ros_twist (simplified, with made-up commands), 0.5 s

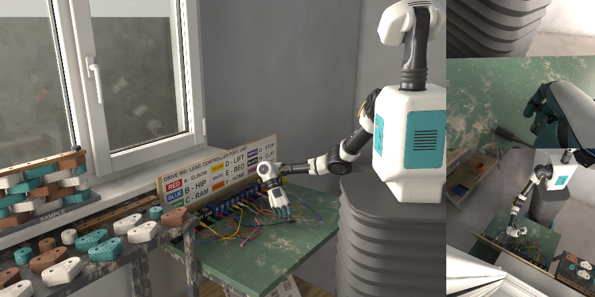R 316 -354 27, -27 -7 -96, -25 97 0, 25, tips 16 19 107, 16 75 108, 6 44 74, -10 40 66, -22 39 59. Base. Camera 362 1043 783, 15 -94 -30, -99 -14 -4

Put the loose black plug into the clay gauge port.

twist: {linear: {x: -0.021, y: -0.003, z: -0.044}, angular: {x: 0.00, y: 0.00, z: 0.00}}
gripper: {position: 0.017}
thumb: {thumb_x: 0.002, thumb_y: 0.008, thumb_z: 0.000}
index: {index_x: 0.002, index_y: -0.019, index_z: 0.001}
middle: {middle_x: 0.000, middle_y: 0.000, middle_z: 0.000}
ring: {ring_x: 0.000, ring_y: 0.000, ring_z: 0.000}
little: {little_x: 0.000, little_y: 0.000, little_z: 0.000}
cmd_vel: {linear: {x: 0.000, y: 0.000}, angular: {z: 0.000}}
